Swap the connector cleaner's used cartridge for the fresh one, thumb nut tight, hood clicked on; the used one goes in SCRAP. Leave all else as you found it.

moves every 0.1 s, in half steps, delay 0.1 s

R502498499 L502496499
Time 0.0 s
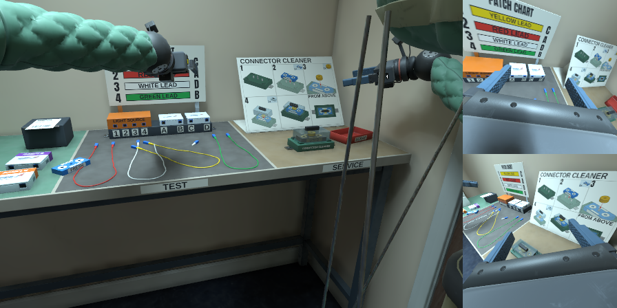C522 R593533489421524557555487582110e645561340 L460528478509530595599492493110e414491308

B496501500
B487504500
B475508500
B463511500
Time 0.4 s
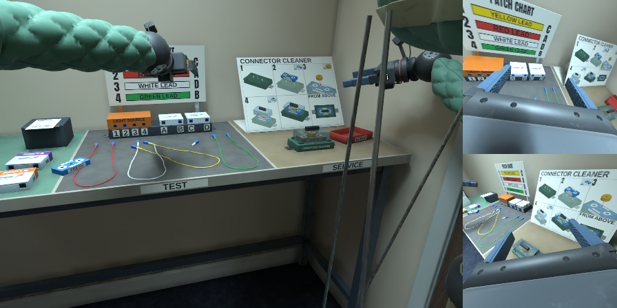C522 R592534487421525557555487582110e644561337 L459528475509530595599492493110e413491306

R500492487 B452514500
B444517500
B439518500
L502498501 B439518500
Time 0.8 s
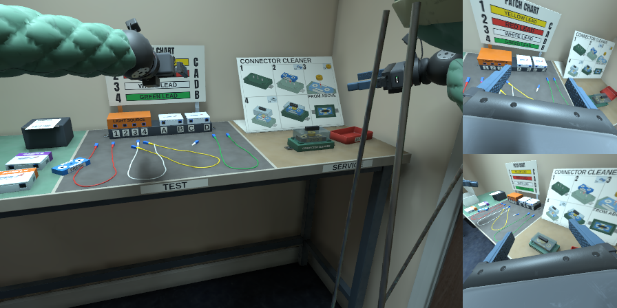C522 R587533463421524557555487582110e640561317 L454527452509529595599492493110e409491285

B441518500
B445517500
B453514500
B462511500
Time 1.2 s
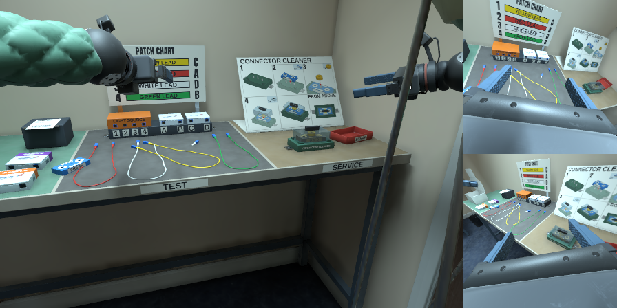C522 R581533440421524557555487582110e634562294 L448528429509530595599492493110e403491263

B474508500
B488504500
hold
hold
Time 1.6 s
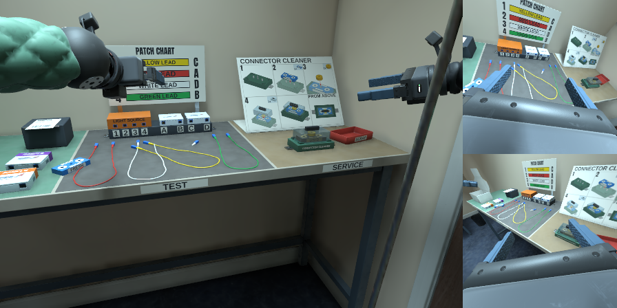C522 R579532430421524557555487582110e632562282 L446527419509529595599492493110e400491251

hold
hold
hold
hold
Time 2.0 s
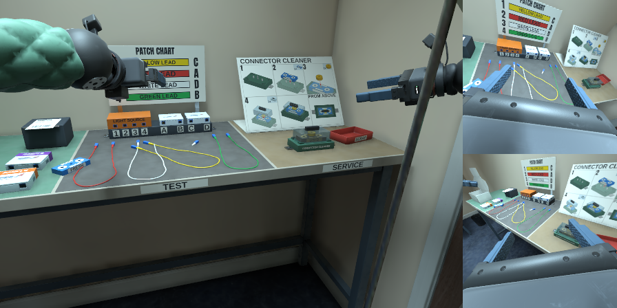C522 R580533432421524557555487582110e632562282 L447528421509530595599492493110e400491251

hold
hold
hold
R509514490499500498500 L519498508
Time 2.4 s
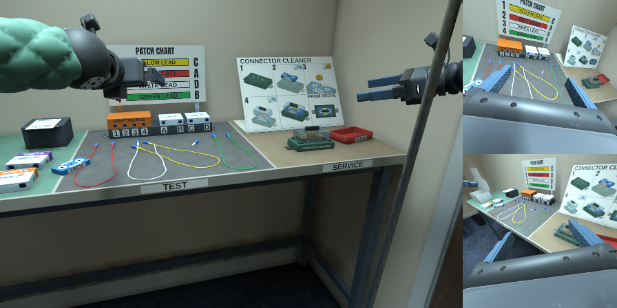C522 R579533431421524557555487582110e631561282 L446528420509530595599492493110e400491251

R518530474495498494500 L535498515498498501500
R532554457490498491500 L562496529496498501500
R544572444487498488500 L583496542494498500500e508548578
R549582435486496485500 L596498550494496500500e524570587
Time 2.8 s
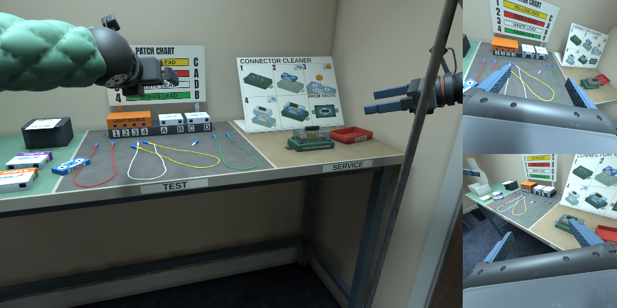C522 R584542425422531555554488583110e635561277 L456528425508532594600492494110e400494257

R550582432486494483500 L598500550492496500500e531574591
R550578432486494485500 L598500550491498502500e537570593
R548572431488496486500 L596500550491498502500e544570595
R538554443491496489500 L598500551492496500500e554572596
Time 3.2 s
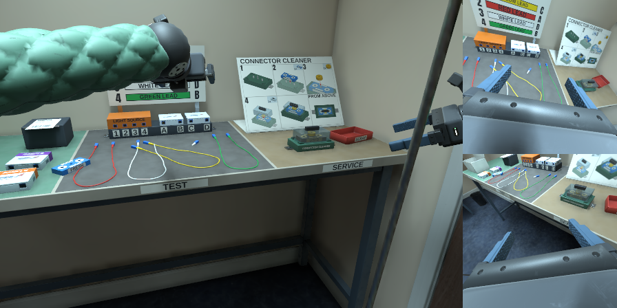C522 R594559411425545548550491586110e646557263 L476529436505537593600492498110e407510275

R524534461492496491500 L596502550492496500497e561572596
R512516481 L598502551490498499500e569568596
L599506551489498501500e579568597
L598506550489496501500e584560595
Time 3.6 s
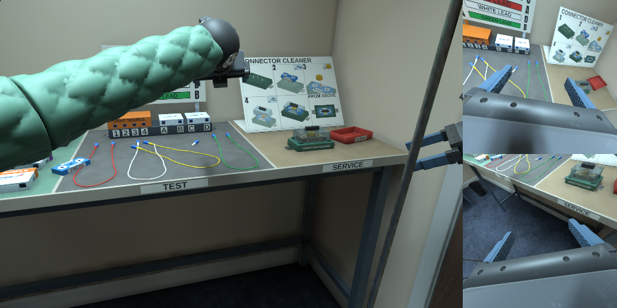C522 R598566404426551545548492587110e651555256 L496530447503543590600492501107e420526295

L599506551489496501500e588556596
L599506551489496501500e592548595
L596508548490494499500e592542589
L596510548488494498500e597534588
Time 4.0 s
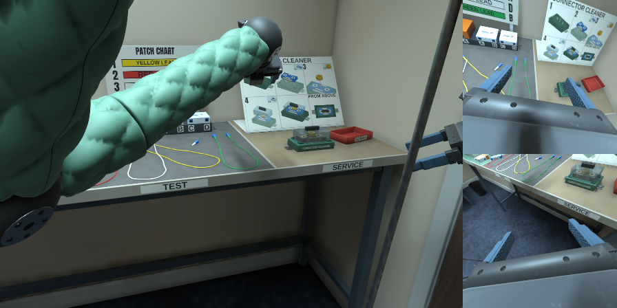C522 R599566405426551545548492588110e651555256 L516532459500550587600493505107e439538314

L596512548487494500497e599528586
L598514550487494500500e603522588
L594518547485494500500e601516581
L596520548483494501500e603510579
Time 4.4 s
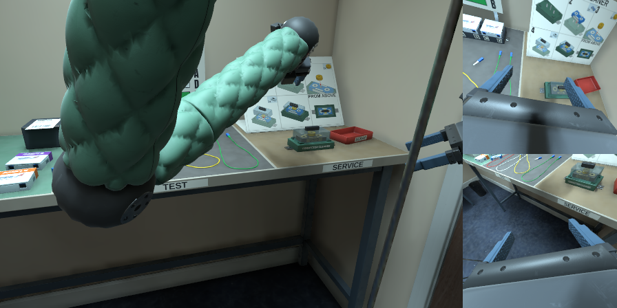C522 R599566405426551545548492588110e651554255 L536535470496558582599493510104e459544332

L594524547483494501500e604504578
L591532544481492501500e604500571
L587540543479490500497e606494570
L579552536475488501500e602490562
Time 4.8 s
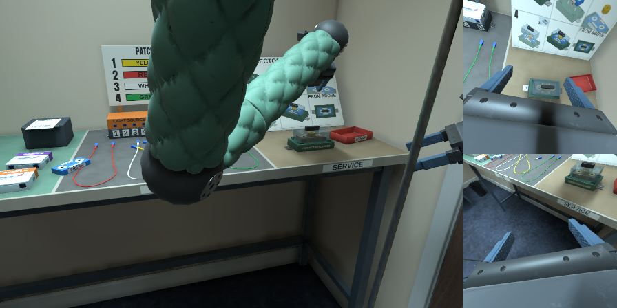C522 R599566405426551545548492587110e651555255 L555542480491568573599496516101e481546347

L563560527473488500500e591488551
L540554514477490499500e567490535
L514536502484494499500e538494520
L499518496
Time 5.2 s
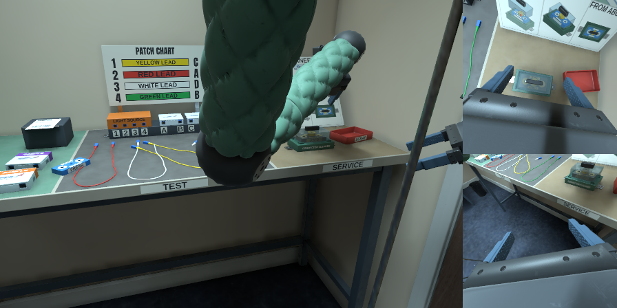C522 R599566405426551545548492588110e651554255 L567554486486579559597500524101e499544357

hold
L497498497500500500500
hold
hold
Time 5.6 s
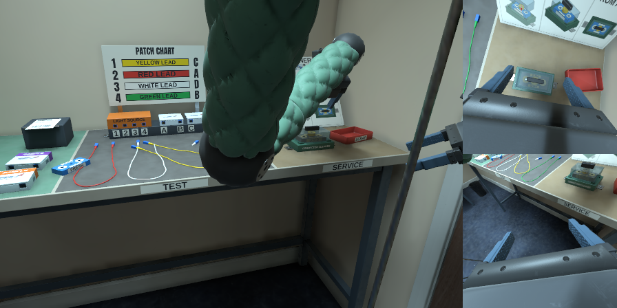C522 R599566404426551545548492588110e651554255 L567555485486581557597500525101e500544358

hold
R499496498
R497496495 L497494497
hold
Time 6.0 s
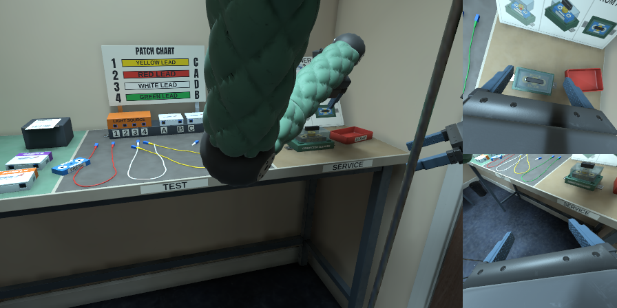C522 R599566405426551545548492588110e651554255 L567555485485581557597500525101e500544358

hold
hold
hold
Le487490515
L499496498e461476532
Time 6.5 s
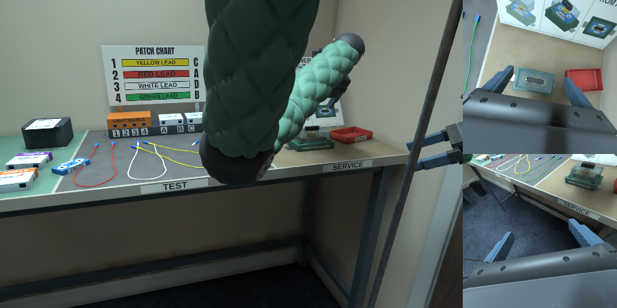C522 R599566404426551545548492588110e651554255 L567555485485581557597500525101e500544358

Le442462547
Le436454552
Le440450553
Le444448552
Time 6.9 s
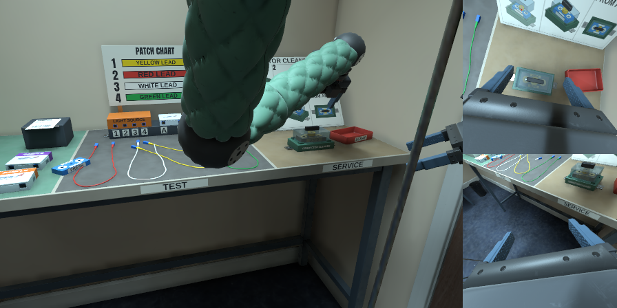C522 R599566404426551545548492588110e651554255 L567555485485581557597500525101e490537365

Le449446551
Le453442553
Le458440550
Le460438550
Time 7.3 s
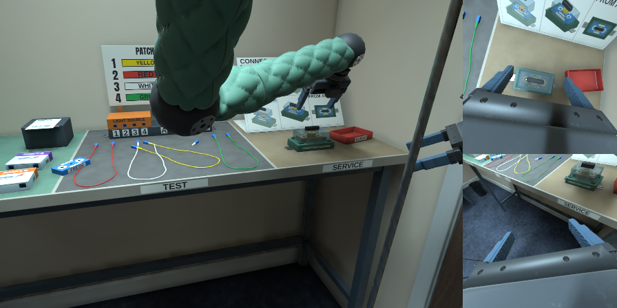C522 R599566404426551545548492588110e651554255 L567555485485580557597500525101e478527375

Le466438550
Le468434549
Le473432548
Le477432547
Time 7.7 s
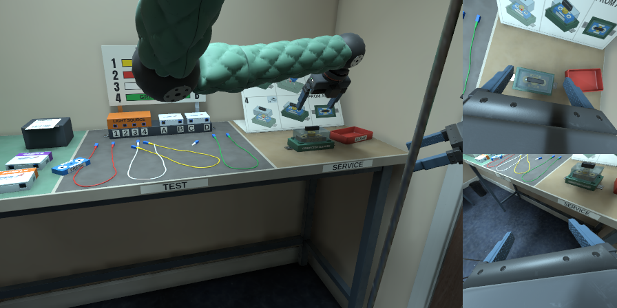C522 R599566404426551545548492588110e651554255 L567555485485580558597500525101e469513385

Le482430547
Le486428546
Le492428546
Le495430543
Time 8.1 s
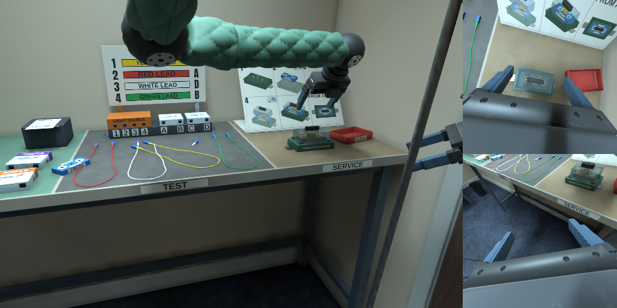C522 R599566404426551545548492588110e651554255 L567555485485580558597500525101e464499394

Le498428541
Le502426540
Le507426540
Le511426539
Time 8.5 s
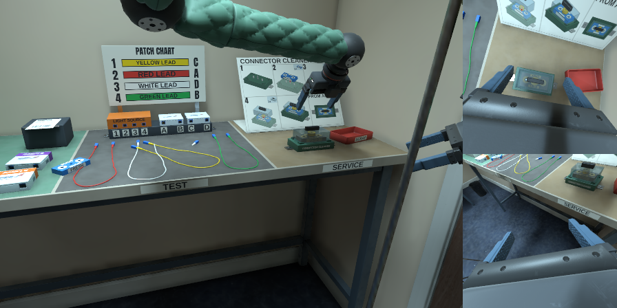C522 R599566404426551545548492588110e651554255 L567555485485580558597500525101e463483403

Le514428536
L499496498e513448525
Le510474514
hold
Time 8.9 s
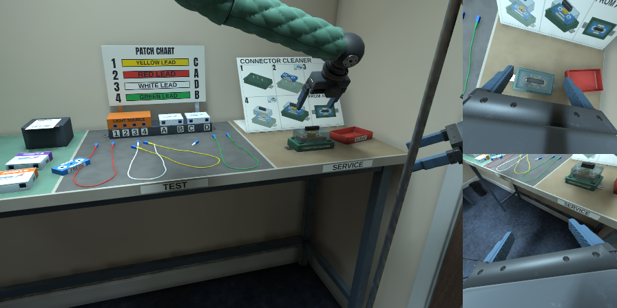C522 R599566404426551545548492588110e651554255 L567555485485580558597500524101e464469409

hold
hold
L499504498500500500469
L497534495
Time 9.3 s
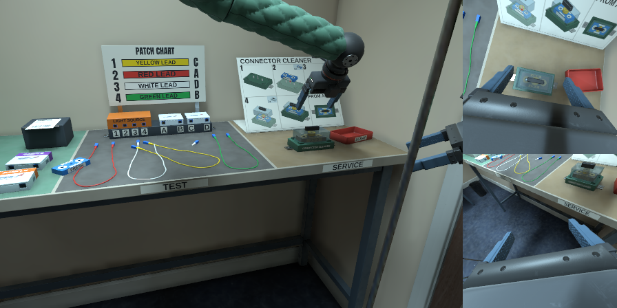C522 R599566404426551545548492588110e651554255 L567555485485581557597500525101e464468410

L498566493498498499500
L497570495
L499550498
L499532498
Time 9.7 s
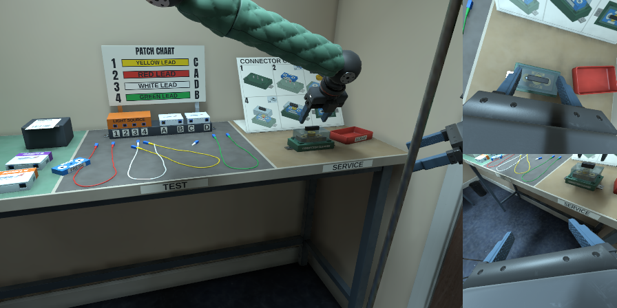C522 R599566404426551545548492588110e651554255 L566567485485581556597500526070e467474408

L499520496
hold
hold
L499496498502500501460
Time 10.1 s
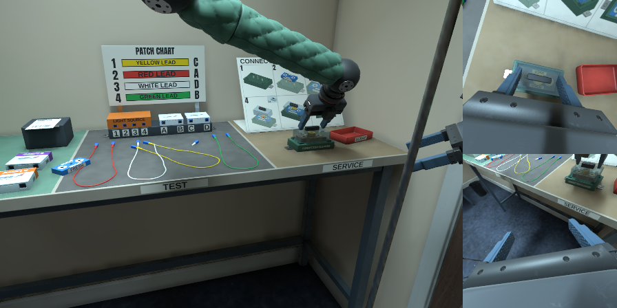C522 R599566404426551545548492588110e651554255 L566571485485581556597500525070e468477408

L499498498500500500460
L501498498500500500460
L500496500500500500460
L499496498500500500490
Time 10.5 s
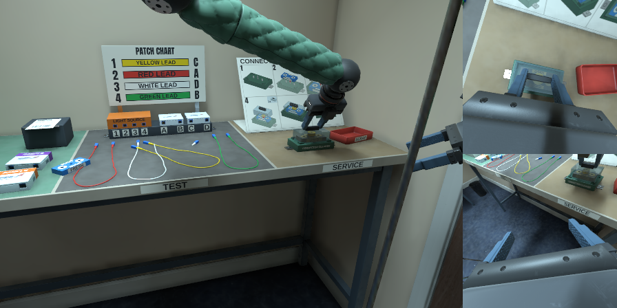C522 R599566404426551545548492588110e651554255 L566571485485581556597500525047e468477408

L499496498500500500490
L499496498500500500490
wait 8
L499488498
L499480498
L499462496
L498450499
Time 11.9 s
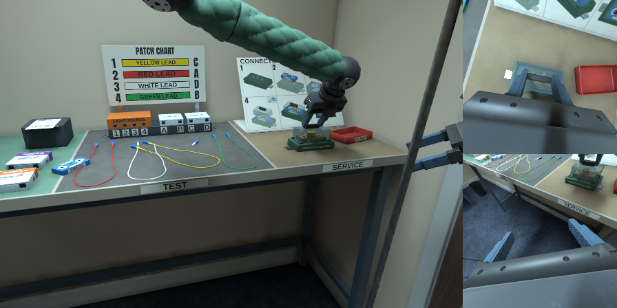C522 R599566404426551545548492588110e651554255 L566569484485581556597500525047e467476408

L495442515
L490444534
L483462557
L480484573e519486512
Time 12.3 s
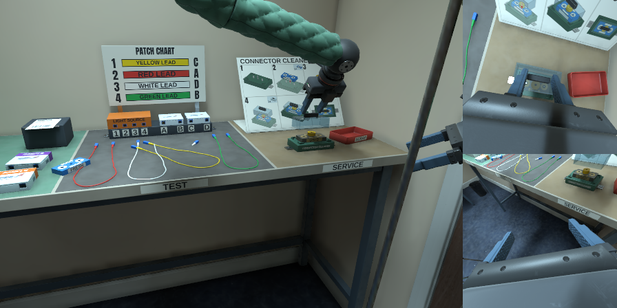C522 R599566404426551545548492588110e651554255 L565558489485581556597500525047e465471409

L479510582e530498511
L479530582e539512510
L483552564
L487562544
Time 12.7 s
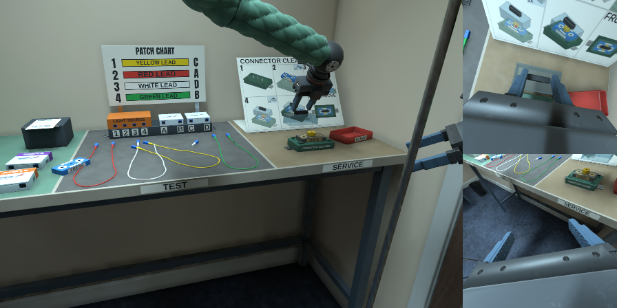C522 R599566404426551545548492588110e651554255 L561562507485582556597500526047e470469411

L492564520
L496556505
R499496498 L499538496
L501522496
